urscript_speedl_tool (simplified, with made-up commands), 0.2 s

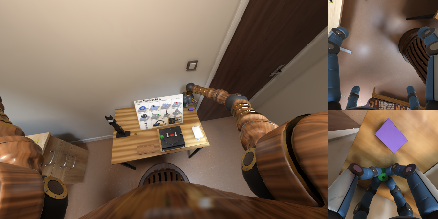R 228 969 709, 0 99 10, -100 0 0, 19, tips 0 -19 178, 20 0 178, 0 20 178, -19 -1 178. L -661 568 -195, 1 100 0, 19 -1 98, 195, tips 0 110 179, 110 0 179, 0 -110 179, -110 0 179. Base. Camera 988, 0 84 55, 100 0 0

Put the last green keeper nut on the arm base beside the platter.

right: speedl(in_tool([0.000, 0.000, 0.000, 0.00, 0.00, 0.00]), a=5)
right: rq_move(250)
right: set_thumb([0.000, 0.005, 0.000])
right: set_index([0.000, 0.000, 0.000])
right: set_middle([0.000, 0.000, 0.000])
right: set_ring([0.000, 0.000, 0.000])
left: speedl(in_tool([0.000, 0.000, 0.000, 0.00, 0.00, 0.00]), a=5)
left: rq_move(0)
left: set_thumb([0.000, 0.000, 0.000])
left: set_index([0.000, 0.000, 0.000])
left: set_middle([0.000, 0.000, 0.000])
left: set_ring([0.000, 0.000, 0.000])
set_base([0.000, 0.000, 0.00])
